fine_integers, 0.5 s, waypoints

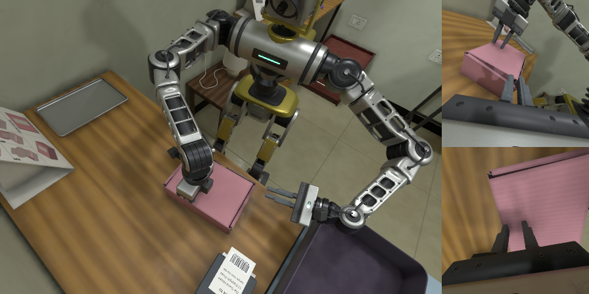R 531 -2 879, 0 0 -100, -100 -1 0, 27. L 427 190 914, 6 -97 -24, -92 -15 37, 9. Base. Camera 753 133 1500, -54 -20 -82, -48 87 11
53092,-228,87895,-22295,22129,-19,2734,42686,19018,91436,16150,-10093,8688,946,0,0,0

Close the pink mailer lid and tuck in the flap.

52198,-269,86295,-22338,22141,-11,2774,46370,21649,95436,17237,-4020,9207,973,-2,7,3
